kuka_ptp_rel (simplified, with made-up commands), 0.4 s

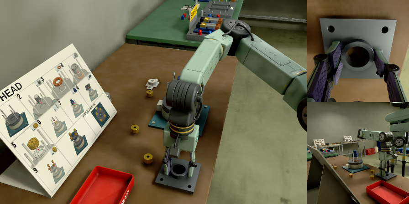R joints 44 104 -86 128 -76 85 -7, 575 138 33, 0 0 -100, -100 -1 0, 50. Torso joints 617. Base. Camera 451 713 643, 28 -79 -55, -95 -32 -1

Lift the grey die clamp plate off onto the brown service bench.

PTP_REL {A1 0.00, A2 -0.40, A3 -0.86, A4 0.29, A5 -0.85, A6 -0.51, A7 0.15}
GRIP(40.2)
